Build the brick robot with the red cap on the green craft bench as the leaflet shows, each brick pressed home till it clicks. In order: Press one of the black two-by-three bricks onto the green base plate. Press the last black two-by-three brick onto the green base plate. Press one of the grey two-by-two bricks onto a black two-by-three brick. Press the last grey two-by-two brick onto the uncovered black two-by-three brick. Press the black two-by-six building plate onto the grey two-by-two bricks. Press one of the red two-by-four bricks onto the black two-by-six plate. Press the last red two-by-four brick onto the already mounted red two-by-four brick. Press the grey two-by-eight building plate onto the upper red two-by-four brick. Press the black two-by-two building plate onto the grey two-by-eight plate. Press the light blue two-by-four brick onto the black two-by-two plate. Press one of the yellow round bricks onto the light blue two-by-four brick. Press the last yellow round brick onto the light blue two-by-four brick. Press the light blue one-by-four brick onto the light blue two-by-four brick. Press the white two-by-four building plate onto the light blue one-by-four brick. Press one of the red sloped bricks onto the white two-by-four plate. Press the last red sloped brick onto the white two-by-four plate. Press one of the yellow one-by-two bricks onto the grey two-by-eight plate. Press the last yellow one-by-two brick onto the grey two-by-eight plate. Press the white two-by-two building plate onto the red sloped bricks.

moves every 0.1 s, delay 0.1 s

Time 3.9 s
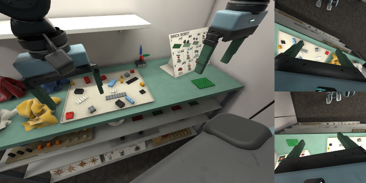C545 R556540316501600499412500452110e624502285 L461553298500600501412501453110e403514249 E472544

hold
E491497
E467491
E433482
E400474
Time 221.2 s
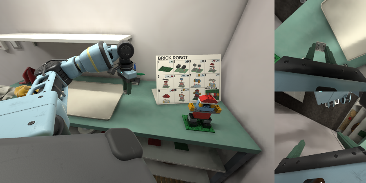C534 R568529176500600499451501587110e557502106 L491577367500600500446500584031e420545350 E560533

Re500501500 L562486480500519500500e561496518
L562486480500518500500e562493513
L562486480500518499500e563492507
Re500500500 L562487480500518499500e561484501
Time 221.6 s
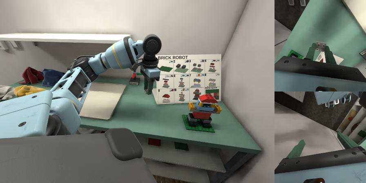C534 R568528176500600499451501587110e556502106 L518570358500600500471500596031e446543358 E560533

Re500500500 L563486480500516499500e558473495
L562486480500515500500e556474490
L563486480500514499500e558474484
L562487481500513499500e556477479
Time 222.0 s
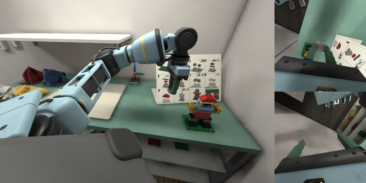C534 R568529176500600499451501587110e557502106 L545564350499600500496500600031e472535356 E560533

L558489482501510499500e554485476
L552491484501508499500e549489474
L541497487
L530502492
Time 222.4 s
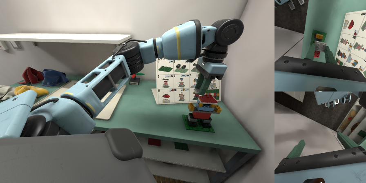C534 R568528176500600499451501587110e556502106 L570559341499600500512500599031e496527345 E560533

L517506496500500499500
L506508499
L501506501
hold
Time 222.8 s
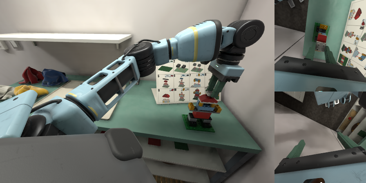C534 R568528176500600499451501587110e556502106 L578560338500600500514500599031e504527341 E560533

L500500500
hold
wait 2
L500501500
L500502500
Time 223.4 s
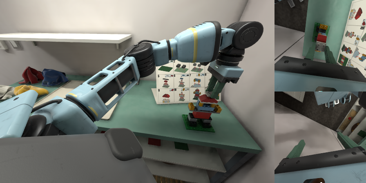C534 R568528176500600499451501587110e556502106 L578561338500600500513500599031e504527341 E560533

L500503500
L500503500
L500503500
L500504500
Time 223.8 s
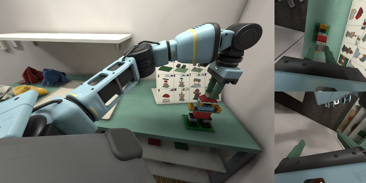C534 R568528176500600499451501587110e556502106 L578562338500600500513500599031e504527341 E560533

L500507500
L500511500
hold
hold
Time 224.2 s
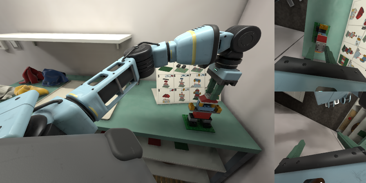C534 R568528176500600499451501587110e557502106 L578563339501600501513499599031e504528342 E560533

L500504500
L500500500
hold
hold
hold
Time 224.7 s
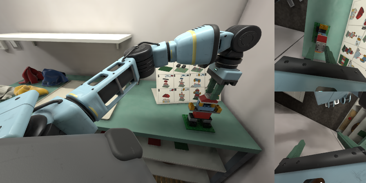C534 R568528176500600499451501587110e556502106 L578563338500600500513500599031e503528341 E560533

L499500500500500500514
L499500500500500500512
L500500500
hold
L500494500
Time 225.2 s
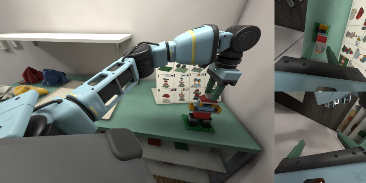C534 R568528176500600499451501587110e556502106 L578563338501600501513499599043e503528342 E560533

L499484500
L488477502
L467477505e470484514
L450483509e453485522
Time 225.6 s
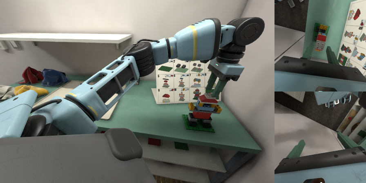C534 R568528176500600499451501587110e556502106 L576557339500600500513499599043e502526342 E560533

L443490510499500500500e447495524
L449496509499500501500e454502519
L462497506
L478498503
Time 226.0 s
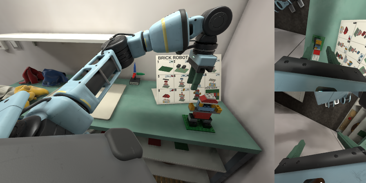C534 R568528176500600499451501587110e557502106 L555553343501600500513499599043e482523351 E560533

L490499501
hold
hold
hold
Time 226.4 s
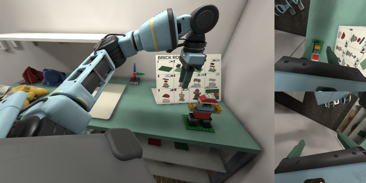C534 R568528176500600499451501587110e556502106 L548552343500600500513500599043e476523352 E560533

hold
hold
hold
hold
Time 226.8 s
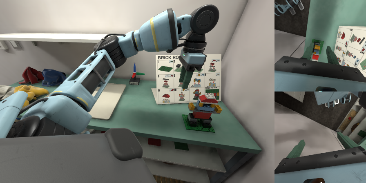C534 R568528176500600499451501587110e556502106 L548552343500600500513500599043e476523352 E560533

hold
hold
